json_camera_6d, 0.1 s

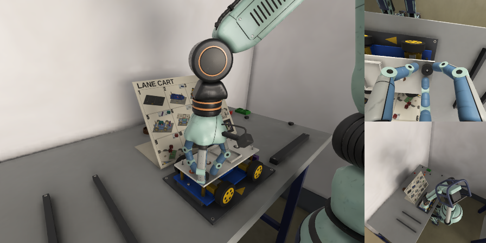R 51 119 426, 1 93 37, -96 11 -26, 33, tips 0 -24 146, 21 13 146, -21 12 146. Base. Camera 360, 0 -93 -37
{"arm": {"position": [0.051, 0.119, 0.426], "rotation": [0.279, 0.352, -0.894, -0.960, 0.107, -0.257], "gripper": 0.033, "thumb": [0.000, -0.024, 0.146], "index": [0.021, 0.013, 0.146], "middle": [-0.021, 0.012, 0.146]}, "base": [0.000, 0.000, 0.000]}

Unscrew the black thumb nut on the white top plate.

{"arm": {"position": [0.051, 0.119, 0.427], "rotation": [0.706, 0.259, -0.659, -0.708, 0.262, -0.656], "gripper": 0.033, "thumb": [0.000, -0.024, 0.146], "index": [0.021, 0.012, 0.146], "middle": [-0.021, 0.013, 0.146]}, "base": [0.000, 0.000, 0.000]}
